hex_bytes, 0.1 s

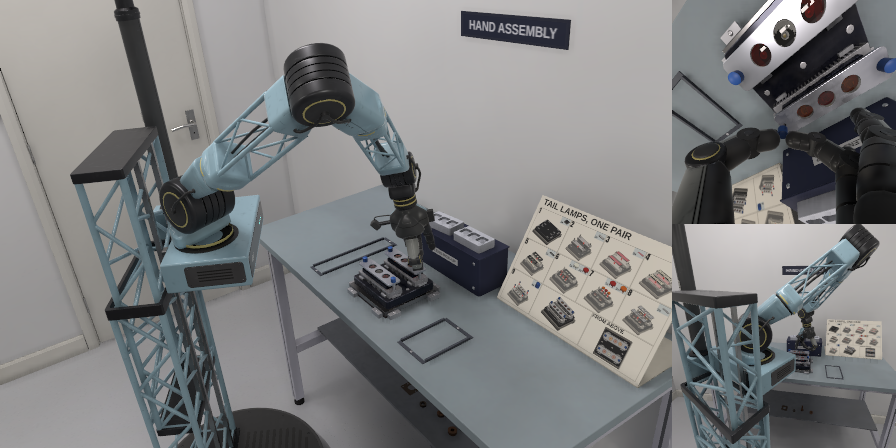R 144 825 1333, 16 99 -3, 17 0 99, 6, tips 0 -17 159, 30 95 176, 0 12 161, -30 95 176. Base. Camera 936, -5 46 89, 99 10 0

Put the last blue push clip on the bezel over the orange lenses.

7FF80480A800800800FFF800800800800800800800800800800800800800800800
